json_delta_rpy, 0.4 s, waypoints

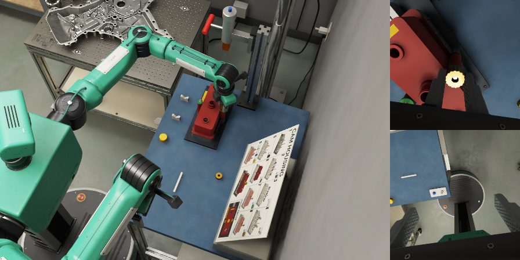R 500 -18 524, 0 0 -100, 0 -100 0, 110. L 540 582 136, 1 0 -100, 70 -71 1, 25. Base. Camera 747 -351 1672, -16 45 -88, 94 34 1

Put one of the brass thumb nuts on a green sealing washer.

{"right": {"position": {"x": 0.4, "y": 0.0, "z": -0.1}}, "left": {"position": {"x": 1.3, "y": 0.1, "z": -0.5}, "rotation": {"roll": -0.1, "pitch": 0.1, "yaw": -51.2}, "grip": 0.00}, "base": {"forward": 0.0, "left": -0.1, "turn_left": 0.0}}
